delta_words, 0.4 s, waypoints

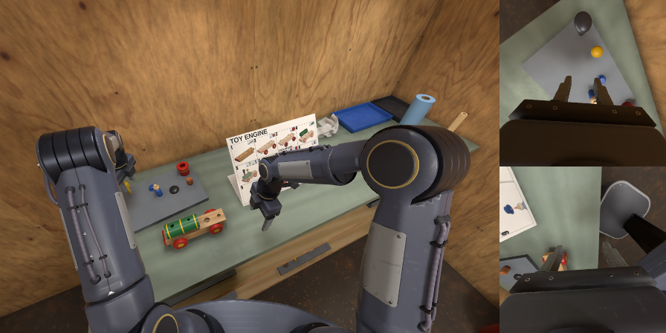R 32 620 361, -16 99 -7, 42 0 -91, 76. L -473 632 514, -16 98 8, 17 -5 98, 42. Base. Camera 770, 0 72 69, 100 0 0

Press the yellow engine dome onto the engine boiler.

R right 0 L left 48 down 10 away 40 cw 8 tipleft 10 B500500500
